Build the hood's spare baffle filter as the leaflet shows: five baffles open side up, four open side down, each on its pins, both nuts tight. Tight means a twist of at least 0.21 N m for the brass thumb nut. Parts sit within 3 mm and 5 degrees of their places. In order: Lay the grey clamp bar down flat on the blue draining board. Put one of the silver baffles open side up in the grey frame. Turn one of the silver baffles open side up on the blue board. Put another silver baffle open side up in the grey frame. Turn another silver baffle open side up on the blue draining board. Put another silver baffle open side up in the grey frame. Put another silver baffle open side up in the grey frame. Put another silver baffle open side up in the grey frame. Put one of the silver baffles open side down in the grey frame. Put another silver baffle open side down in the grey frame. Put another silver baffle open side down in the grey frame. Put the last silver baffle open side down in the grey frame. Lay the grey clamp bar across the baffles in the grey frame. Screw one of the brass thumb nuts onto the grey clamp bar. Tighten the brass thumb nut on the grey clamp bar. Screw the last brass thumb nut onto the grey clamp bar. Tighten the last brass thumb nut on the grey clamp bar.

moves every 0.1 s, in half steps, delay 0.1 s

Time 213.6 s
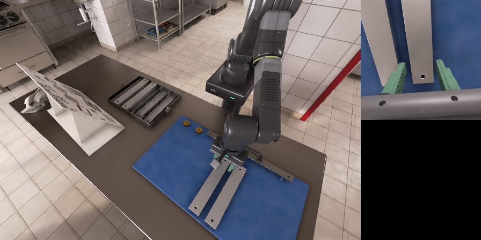C551 R538649315500600500420500559048e566535385

hold
R497498505
hold
hold
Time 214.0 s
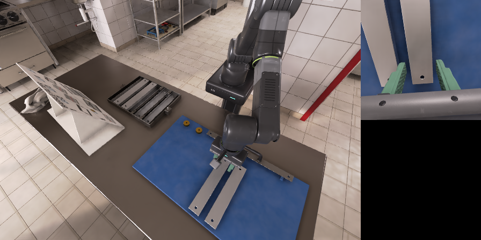C551 R538649315500600500420500559048e566535385

R500500502
hold
hold
R498506500
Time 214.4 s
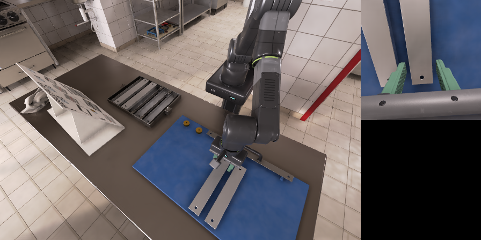C551 R538649315500600500420500559048e566535385

R498516500
R500524500
R500522500
R500514502
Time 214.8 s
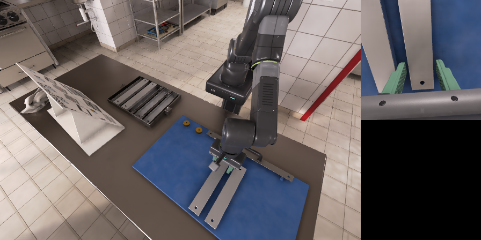C551 R538654315500600500420500559048e565537383

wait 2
R500498502500500500460
R500498502500500500460
R500498502500500500460
hold
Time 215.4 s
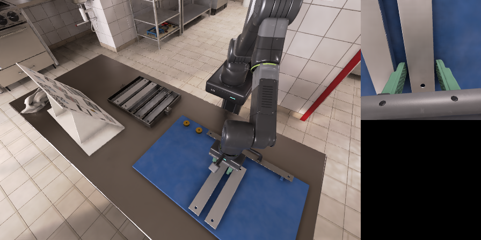C551 R538654315500600500420500559048e565538382

R498498502500500500460
R498498502500500500490
R498496502500500500490
R498482502500500498490
R498464500
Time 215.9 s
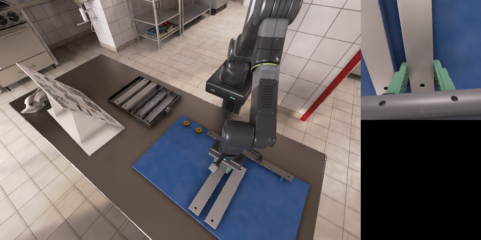C551 R538654315500600500419500559039e565537383

R498442500
R500430502
R500436502
R500454502
